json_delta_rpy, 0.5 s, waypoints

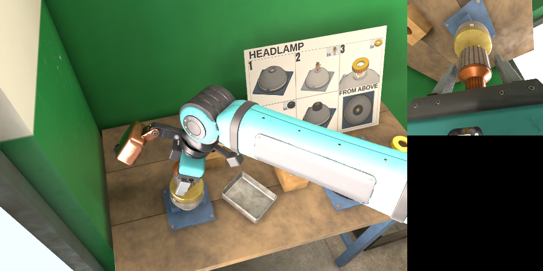R 699 208 157, 18 19 -96, -73 69 0, 74. Camera 368 414 813, 47 -38 -80, -64 -77 -1

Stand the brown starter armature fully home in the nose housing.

{"arm": {"position": {"x": -0.1, "y": -2.0, "z": 90.7}, "rotation": {"roll": -0.1, "pitch": 0.1, "yaw": 0.0}}}
